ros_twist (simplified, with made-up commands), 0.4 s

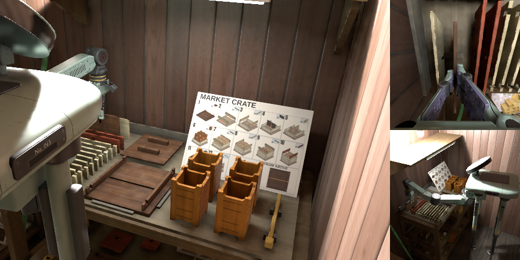R 841 147 120, 0 0 -100, -99 15 0, 5. Base. Camera -379 -470 663, 90 15 -41, 19 -98 6

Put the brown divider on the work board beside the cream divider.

twist: {linear: {x: -0.001, y: 0.002, z: -0.016}, angular: {x: 0.00, y: 0.00, z: 0.00}}
gripper: {position: 0.000}
cmd_vel: {linear: {x: 0.000, y: 0.000}, angular: {z: 0.000}}
